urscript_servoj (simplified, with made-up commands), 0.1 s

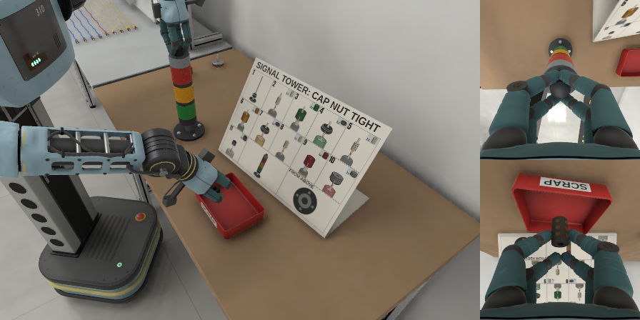R joints 100 51 -120 86 115 -36 -118, 605 -213 115, 38 43 -82, -75 66 0, 17, tips 18 -17 131, 19 17 131, -19 9 129, -19 -6 128. L joints 110 36 -91 103 -72 97 16, 436 109 291, 0 0 -100, 62 -78 -1, 0, tips 20 5 127, 19 -7 128, -19 -5 129, -19 7 129. Torso joints 696. Base. Camera 723 -711 691, -10 71 -70, 99 14 0
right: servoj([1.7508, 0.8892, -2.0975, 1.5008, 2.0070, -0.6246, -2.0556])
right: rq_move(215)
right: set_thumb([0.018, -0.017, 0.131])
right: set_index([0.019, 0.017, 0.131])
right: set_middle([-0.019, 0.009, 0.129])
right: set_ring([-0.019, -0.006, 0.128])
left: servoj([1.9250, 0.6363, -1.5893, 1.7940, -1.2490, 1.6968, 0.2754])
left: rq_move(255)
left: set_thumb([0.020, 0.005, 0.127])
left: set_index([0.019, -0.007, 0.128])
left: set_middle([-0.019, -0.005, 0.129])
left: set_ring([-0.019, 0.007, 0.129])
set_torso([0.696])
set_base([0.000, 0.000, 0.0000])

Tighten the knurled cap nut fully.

right: servoj([1.7511, 0.8897, -2.0977, 1.5016, 2.0066, -0.6241, -2.0553])
right: rq_move(249)
right: set_thumb([0.018, -0.011, 0.129])
right: set_index([0.019, 0.008, 0.129])
right: set_middle([-0.019, 0.008, 0.128])
right: set_ring([-0.019, -0.005, 0.128])
left: servoj([1.8793, 0.6355, -1.5315, 1.7940, -1.2796, 1.7345, -0.3323])
left: set_thumb([0.019, -0.007, 0.120])
left: set_index([0.019, 0.016, 0.114])
left: set_middle([-0.019, 0.018, 0.114])
left: set_ring([-0.019, -0.017, 0.114])
set_base([0.000, 0.000, -0.0005])
